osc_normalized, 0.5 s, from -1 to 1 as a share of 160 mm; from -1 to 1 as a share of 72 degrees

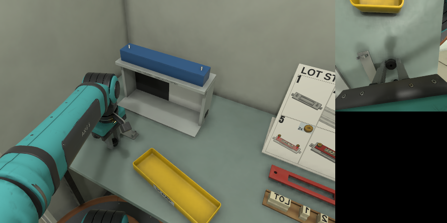R 281 63 21, 0 0 -100, -99 14 0, 27. Camera -112 -262 627, 68 24 -69, 34 -94 2

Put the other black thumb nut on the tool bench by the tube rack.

[0.001, 0.001, -0.011, 0.000, 0.000, 0.000, 0.69]
